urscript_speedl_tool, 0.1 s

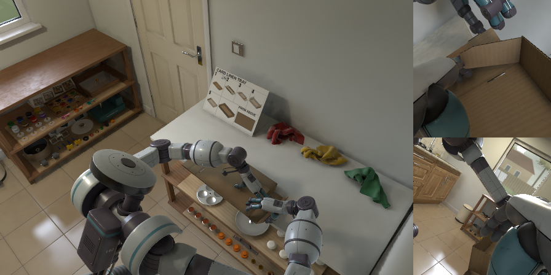R 164 1420 886, -46 87 19, -80 -50 34, 93, tips 22 1 153, 30 114 155, 6 115 155. L 148 1496 1033, 0 100 -2, -73 2 69, 119, tips 22 45 129, 30 -160 131, 6 -161 131. Base. Camera 2293, -4 71 71, 100 6 0

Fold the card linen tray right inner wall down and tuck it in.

speedl(in_tool([-0.007, 0.026, 0.007, 0.00, 0.00, 0.00]), a=5) # right
rq_move(88) # right
set_thumb([0.000, 0.000, 0.000]) # right
set_index([0.000, 0.000, 0.000]) # right
set_middle([0.000, 0.000, 0.000]) # right
speedl(in_tool([0.000, 0.000, 0.000, 0.00, 0.00, 0.00]), a=5) # left
rq_move(0) # left
set_thumb([-0.010, -0.005, 0.000]) # left
set_index([0.000, 0.000, 0.000]) # left
set_middle([0.000, 0.000, 0.000]) # left
set_base([0.000, 0.000, 0.00])
